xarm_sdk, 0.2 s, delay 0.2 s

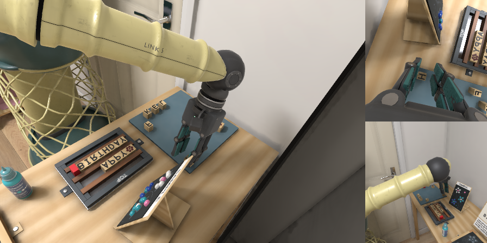R 838 -70 69, -4 -34 -94, -100 7 1, 33. Camera 1003 -378 536, -37 60 -71, 79 61 10
arm.set_servo_cartesian([838.1, -70.2, 68.8, 179.3, -20.2, -93.9])
arm.set_gripper_position(250)

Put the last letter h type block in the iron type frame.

arm.set_servo_cartesian([842.3, -66.5, 66.4, 179.9, -20.2, -93.8])
